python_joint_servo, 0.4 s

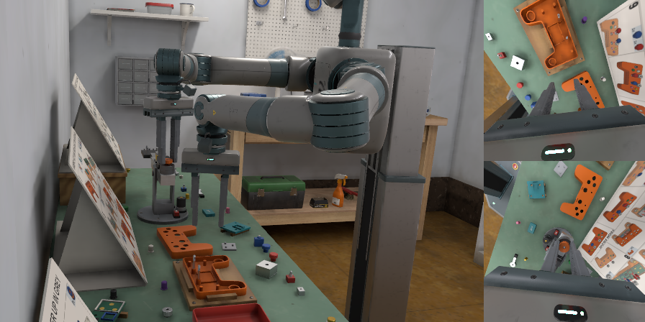R joints 89 -1 -84 84 89 -95 -39, 564 137 187, 0 0 -100, 83 56 0, 26. L joints 79 72 -87 128 82 -86 -36, 452 376 98, 0 0 -100, 100 -5 0, 49. Torso joints 681. Base. Camera 479 1504 503, -8 -97 -22, -100 7 6
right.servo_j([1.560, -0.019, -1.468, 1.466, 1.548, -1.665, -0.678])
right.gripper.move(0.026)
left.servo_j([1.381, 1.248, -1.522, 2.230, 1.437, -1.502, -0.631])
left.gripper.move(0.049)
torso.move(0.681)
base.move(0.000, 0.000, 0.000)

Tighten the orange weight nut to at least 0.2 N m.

right.servo_j([1.563, -0.018, -1.471, 1.472, 1.548, -1.671, 0.391])
right.gripper.move(0.000)
left.servo_j([1.382, 1.248, -1.521, 2.234, 1.437, -1.504, -0.628])
